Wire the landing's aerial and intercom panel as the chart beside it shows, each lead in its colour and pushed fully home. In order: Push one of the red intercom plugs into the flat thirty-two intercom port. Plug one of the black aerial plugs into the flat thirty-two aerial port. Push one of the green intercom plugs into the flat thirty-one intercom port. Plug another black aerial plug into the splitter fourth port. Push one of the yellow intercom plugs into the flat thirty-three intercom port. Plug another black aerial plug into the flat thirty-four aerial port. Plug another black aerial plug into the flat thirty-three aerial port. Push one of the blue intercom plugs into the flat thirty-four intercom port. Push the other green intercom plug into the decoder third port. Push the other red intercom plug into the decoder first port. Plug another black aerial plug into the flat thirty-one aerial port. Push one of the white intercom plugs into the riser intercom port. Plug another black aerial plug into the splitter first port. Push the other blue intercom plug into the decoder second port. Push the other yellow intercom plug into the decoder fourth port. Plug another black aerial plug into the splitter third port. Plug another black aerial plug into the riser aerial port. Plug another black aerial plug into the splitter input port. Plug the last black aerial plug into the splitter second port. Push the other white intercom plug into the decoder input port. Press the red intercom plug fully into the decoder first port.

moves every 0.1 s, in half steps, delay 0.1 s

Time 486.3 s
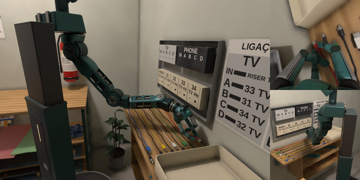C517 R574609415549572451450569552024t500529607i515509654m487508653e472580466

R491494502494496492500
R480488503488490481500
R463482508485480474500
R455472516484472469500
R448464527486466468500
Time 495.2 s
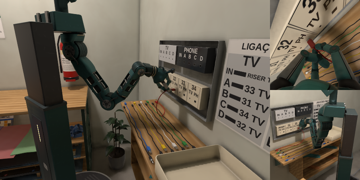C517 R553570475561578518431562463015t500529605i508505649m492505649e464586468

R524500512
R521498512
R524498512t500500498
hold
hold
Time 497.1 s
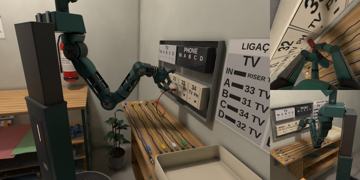C517 R554570476561577518432562462018t500529605i510506648m490506647e464586468

Ri509505498m491505498
Rt500500501i506503502m495503502
Ri501501504m499500504
Rt500500498i497498503m504498503
Ri497498503m503498503
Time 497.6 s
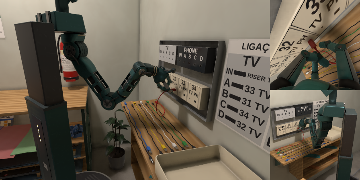C517 R554570476561577518432563462030t500529606i518510651m483510650e464586468

Rm502499502
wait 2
Rt500500501
hold
R498498501499500498500t500500501
R493492500491496494500t500500501
R486484501480490490500
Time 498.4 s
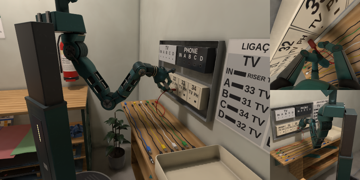C517 R554570476561577517432563461027t500529606i516509652m485509652e464586468

R478478504469484486500
R470478507462480483500
R462484513458474484500
R458494521456470485500
R456504531458466487500
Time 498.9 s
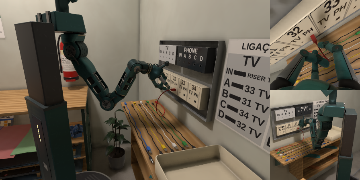C517 R547565478570572506450554432027t500529607i516509652m485509652e461588470

R454516542462462489500
R451532554471456494500
R449548566480452500500
R455562574496452508500
R463572578509454516500
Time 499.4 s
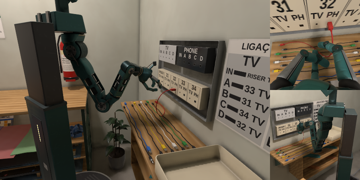C517 R534573492571569514485534407027t500529607i516509652m485509652e451593473

R470580580523460520500
R477580582531466524500
R484576585539474528500
R492574586543480530500
R502574583546488531500
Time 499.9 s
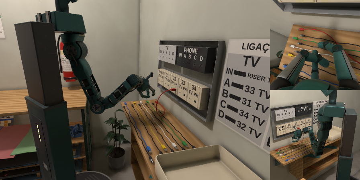C517 R527593515547572551504556417027t500529607i516509652m485509652e444596476

R515570576544494532500
R527564570541502532500
R538556561534506529500
R544544545523508520500
R543528530512508513500
